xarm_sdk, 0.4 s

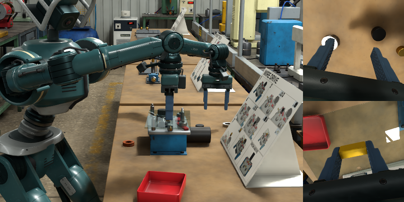R 558 -187 180, 0 0 -100, -36 93 0, 43. L 547 306 90, -1 -1 -100, -93 -36 1, 66. Base. Camera 1095 -1500 554, -40 89 -23, 91 41 1
right.set_servo_cartesian([557.9, -187.0, 179.6, -180.0, -0.1, -159.2])
right.set_gripper_position(334)
left.set_servo_cartesian([546.8, 305.6, 89.5, 179.4, -0.2, -69.2])
left.set_gripper_position(509)
base.move(0.0, 0.0, 0.0)

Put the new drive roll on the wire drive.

right.set_servo_cartesian([557.6, -186.9, 180.3, -180.0, -0.1, -159.2])
right.set_gripper_position(257)
left.set_servo_cartesian([581.9, 357.7, 35.5, 180.0, 0.1, -53.7])
base.move(0.0, -0.1, 0.0)
